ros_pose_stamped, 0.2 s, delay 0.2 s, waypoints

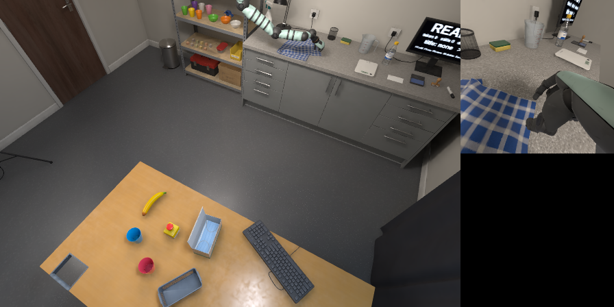R 666 317 126, -15 36 -92, 95 30 -4, 24, tips 15 19 124, 23 73 125, 5 43 74, -11 40 66, -27 37 59. Base. Camera 1042 -2018 1442, -30 51 -80, 87 50 0
pose: {position: {x: 0.6657, y: 0.3174, z: 0.1264}, orientation: {x: -0.582, y: -0.789, z: -0.100, w: 0.171}}
gripper: {position: 0.0241}
thumb: {thumb_x: 0.0151, thumb_y: 0.0192, thumb_z: 0.1244}
index: {index_x: 0.0228, index_y: 0.0732, index_z: 0.1251}
middle: {middle_x: 0.0050, middle_y: 0.0433, middle_z: 0.0741}
ring: {ring_x: -0.0113, ring_y: 0.0396, ring_z: 0.0656}
little: {little_x: -0.0270, little_y: 0.0373, little_z: 0.0594}
base: {forward: 0.0000, left: 0.0000, turn_left: 0.000}

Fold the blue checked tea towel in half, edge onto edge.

pose: {position: {x: 0.6689, y: 0.3187, z: 0.1265}, orientation: {x: -0.583, y: -0.787, z: -0.101, w: 0.172}}
gripper: {position: 0.0243}
thumb: {thumb_x: 0.0154, thumb_y: 0.0194, thumb_z: 0.1245}
index: {index_x: 0.0227, index_y: 0.0733, index_z: 0.1251}
middle: {middle_x: 0.0050, middle_y: 0.0435, middle_z: 0.0748}
ring: {ring_x: -0.0116, ring_y: 0.0396, ring_z: 0.0651}
little: {little_x: -0.0275, little_y: 0.0381, little_z: 0.0586}
base: {forward: 0.0002, left: 0.0002, turn_left: 0.000}
